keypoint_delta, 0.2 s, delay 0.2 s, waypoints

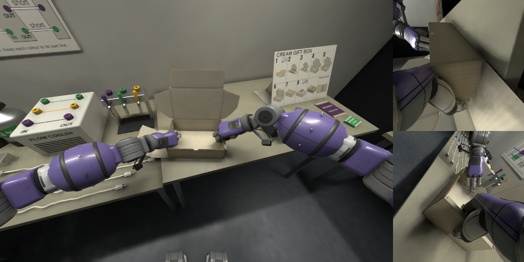R 120 476 352, -4 96 29, -100 -4 1, 4, tips 15 41 124, 23 60 124, 6 60 123, -10 44 57. L -119 488 380, -5 59 81, -100 -2 -6, 13, tips 16 -33 125, 24 -60 125, 6 -60 126, -10 -40 66. Base. Head 0 50. Camera 522, 0 76 65, 100 0 0

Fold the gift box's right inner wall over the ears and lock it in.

R502513501497500497506501497t502517493i499497500m500495498r500499500 L498509498498495504507495504t499499499i500500500m500501499r500500500 B500500500 E501500
